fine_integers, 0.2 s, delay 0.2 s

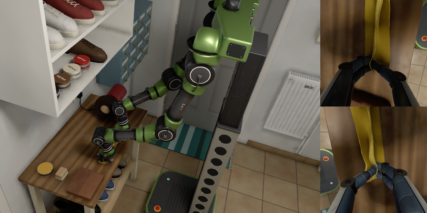R 487 123 22, 30 18 -94, 95 0 31, 0, tips 0 -1 144, 12 7 147, -12 8 147. L 487 278 22, 30 -18 -94, -95 1 -31, 0, tips 0 1 144, 12 -10 147, -12 -8 147. Camera -7 1241 1358, 17 -75 -65, -94 -31 11
48697,12305,2188,20866,21578,5281,0,0,-133,14372,1151,719,14693,-1151,839,14744,48658,27787,2155,-20814,21586,-5271,0,0,80,14372,1152,-977,14697,-1151,-849,14659

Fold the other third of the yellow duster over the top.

51175,12624,3298,19823,21344,5622,1127,0,-2051,14577,1152,2023,14695,-1151,2046,14646,51235,27385,3405,-19813,21377,-5685,1174,0,1997,14578,1152,-2083,14701,-1151,-2059,14664
